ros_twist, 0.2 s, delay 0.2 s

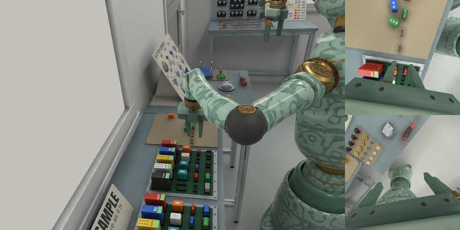R 393 -122 304, 0 0 -100, 0 -100 0, 110. L 388 432 69, 0 0 -100, -84 -54 0, 33. Base. Camera -103 999 621, 62 -58 -53, -71 -70 -6

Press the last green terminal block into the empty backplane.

right_twist: {linear: {x: 0.000, y: 0.000, z: 0.000}, angular: {x: 0.00, y: 0.00, z: 0.00}}
right_gripper: {position: 0.110}
left_twist: {linear: {x: 0.161, y: -0.099, z: -0.039}, angular: {x: -0.01, y: -0.01, z: -0.27}}
left_gripper: {position: 0.033}
cmd_vel: {linear: {x: 0.000, y: 0.000}, angular: {z: 0.00}}
